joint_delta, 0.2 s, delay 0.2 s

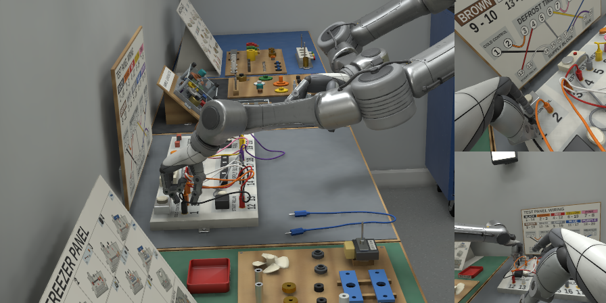R joints 54 33 -88 125 -23 -76 134, 530 92 196, 38 66 -64, 91 -15 39, 74, tips 9 -10 133, 16 112 134, 7 47 80, -11 44 71. L joints 61 42 -70 70 59 -41 35, 819 223 57, -2 -8 -100, -97 26 0, 12, tips 15 -30 135, 16 -71 136, 7 -47 80, -11 -44 72. Torso joints 802. Base. Camera 664 1783 734, 3 -94 -34, -100 -2 -5

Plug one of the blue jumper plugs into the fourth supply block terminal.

R500500500500501499500501t500501500i500500500m500500500r500500500 L531527513579490437552498t500499500i500501500m500500500r500500500 B500500500
